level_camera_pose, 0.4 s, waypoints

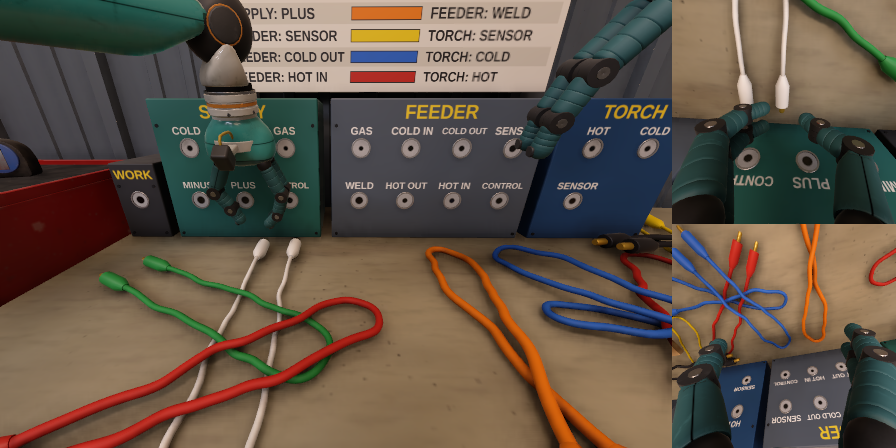R 243 14 211, 4 98 17, -98 1 19, 126, tips 0 -74 146, 12 74 147, -12 74 147. L -128 142 372, 0 98 18, -100 0 -1, 32, tips 0 25 145, 12 -23 147, -12 -24 147. Base. Head 0 23. Camera 211, 0 39 92, 100 0 0
R561503303504598517402501519126t500500500i500500500m500500500 L468535343500598518400500499032t500500500i500500500m500500500 B500500500 E500500

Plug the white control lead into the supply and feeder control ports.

R561504303t500499500i500501500m500501500 L469548340505598518400506497032
